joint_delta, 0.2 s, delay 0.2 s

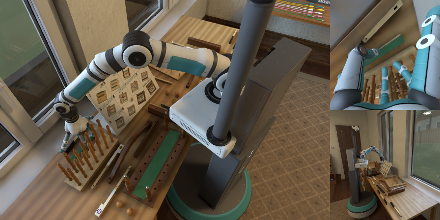R joints -49 62 69 3 51 -150, 483 508 67, -7 -3 -100, -95 -30 7, 43, tips 0 -30 147, 111 -36 131, 17 24 147, -18 24 146, -111 -36 131. Torso joints 672. Base. Camera -223 653 1017, 44 -45 -77, -71 -70 0

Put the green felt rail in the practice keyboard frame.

R502556453511505491501t500501500i502499498m500500500r500500500l498499498 B500500500
